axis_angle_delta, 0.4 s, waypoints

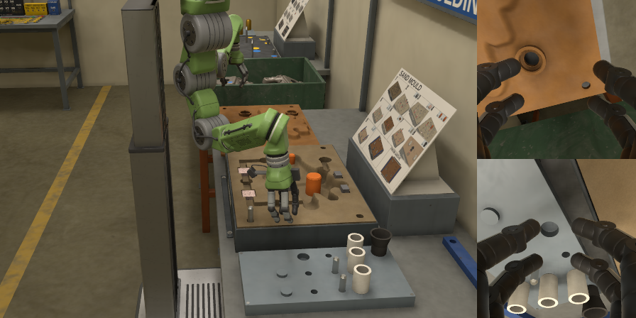R 278 -472 150, 16 -7 -99, 43 90 0, 26, tips 18 -21 146, 18 21 146, -18 21 147, -18 -22 146. L 201 560 195, 0 0 -100, -95 32 0, 63, tips 18 39 147, 18 -39 147, -18 -39 147, -18 39 147. Base. Camera 66 -1657 891, 6 90 -43, 100 -7 0

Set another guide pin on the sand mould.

right position: 2.5 -2.9 -0.6; rotation: 0.06 0.08 -0.99 25.9; gripper: 2.7; index: 0.0 0.0 0.0; middle: 0.0 0.0 0.0; ring: 0.0 0.0 0.0
left position: 0.0 0.0 0.0; rotation: 0.59 -0.81 0.01 0.1; thumb: 0.0 -0.1 0.0; index: 0.0 0.0 0.0; middle: 0.0 0.0 0.0; ring: 0.0 0.0 0.0
base: 0.0 0.0 0.0
